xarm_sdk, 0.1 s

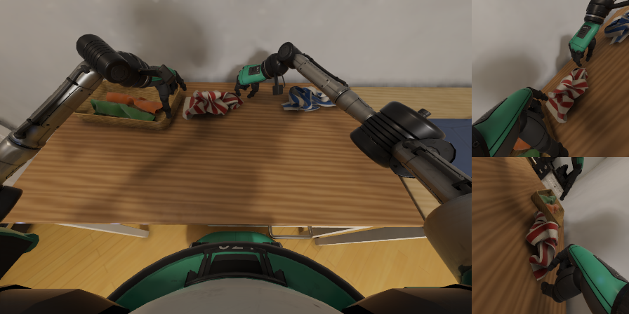R 670 -35 870, 30 10 -95, 12 98 14, 13, tips 15 27 124, 15 67 125, 6 43 74, -10 40 66, -21 40 59. L 538 188 949, 10 -3 -99, -96 26 -10, 72, tips 15 12 123, 15 -106 123, 6 -44 74, -10 -40 66, -21 -39 60. Base. Head 0 52. Camera 125 0 1284, 52 0 -86, 0 -100 0
right.set_servo_cartesian([670.4, -35.0, 869.9, 171.3, 16.5, 170.4])
right.set_gripper_position(117)
right.move_thumb(14.8, 26.8, 124.4)
right.move_index(15.0, 67.0, 125.4)
right.move_middle(6.3, 43.1, 73.7)
right.move_ring(-9.8, 39.9, 66.2)
right.move_little(-21.5, 39.6, 59.1)
left.set_servo_cartesian([537.6, 187.6, 948.9, -174.0, 0.0, -105.4])
left.set_gripper_position(634)
left.move_thumb(14.8, 11.8, 122.8)
left.move_index(15.3, -105.9, 123.4)
left.move_middle(6.0, -43.6, 74.2)
left.move_ring(-9.8, -39.9, 66.2)
left.move_little(-21.3, -38.9, 59.9)
base.move(0.0, 0.0, 0.0)
head.move(-0.1, 51.9)

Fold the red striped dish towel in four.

right.set_servo_cartesian([674.8, -32.0, 858.5, 171.2, 17.0, 169.9])
right.set_gripper_position(116)
right.move_thumb(14.7, 26.9, 124.5)
right.move_index(14.6, 67.1, 125.3)
right.move_middle(6.2, 43.3, 74.0)
right.move_little(-21.3, 39.6, 59.3)
left.set_servo_cartesian([537.6, 187.6, 948.7, -174.0, 0.0, -105.4])
left.set_gripper_position(635)
left.move_thumb(14.8, 11.9, 122.8)
left.move_index(15.3, -105.5, 123.2)
left.move_middle(6.0, -43.6, 74.1)
left.move_ring(-10.0, -40.2, 66.9)
left.move_little(-20.8, -38.9, 60.6)
base.move(0.0, -0.1, 0.0)
head.move(0.0, 51.9)
